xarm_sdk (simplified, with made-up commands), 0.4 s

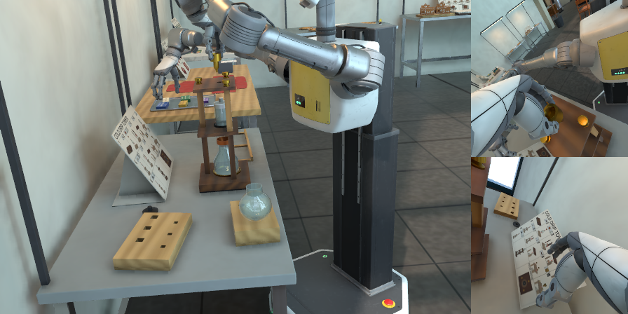R 441 -520 315, 0 0 -100, 92 39 0, 89, tips 10 -1 133, 26 104 135, 7 104 135, -11 44 71. L 355 -227 487, -1 1 -100, 83 56 -1, 32, tips 14 -26 134, 25 -74 135, 6 -73 135, -11 -47 60. Base. Camera 1035 1279 727, -41 -84 -35, -89 46 -7
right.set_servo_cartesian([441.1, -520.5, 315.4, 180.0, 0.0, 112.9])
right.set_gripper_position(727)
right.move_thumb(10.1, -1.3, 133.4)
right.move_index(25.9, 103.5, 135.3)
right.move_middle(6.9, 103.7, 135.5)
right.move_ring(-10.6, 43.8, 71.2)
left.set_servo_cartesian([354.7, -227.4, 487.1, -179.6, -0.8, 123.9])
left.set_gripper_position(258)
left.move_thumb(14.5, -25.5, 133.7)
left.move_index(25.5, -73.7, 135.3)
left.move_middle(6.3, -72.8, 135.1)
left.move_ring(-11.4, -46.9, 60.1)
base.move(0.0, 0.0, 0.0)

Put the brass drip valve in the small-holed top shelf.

right.set_servo_cartesian([441.4, -520.1, 315.4, 180.0, 0.0, 112.9])
right.set_gripper_position(728)
right.move_thumb(10.4, -1.3, 133.4)
right.move_index(26.3, 103.6, 135.3)
right.move_middle(6.8, 104.1, 135.4)
right.move_ring(-10.7, 43.8, 71.3)
left.set_servo_cartesian([334.5, -259.8, 461.5, -179.5, -0.4, 124.0])
left.set_gripper_position(140)
left.move_thumb(14.5, -46.5, 127.7)
left.move_index(24.7, -62.3, 132.4)
left.move_middle(6.7, -62.7, 132.0)
left.move_ring(-11.6, -47.0, 60.0)
base.move(0.0, -0.1, 0.0)
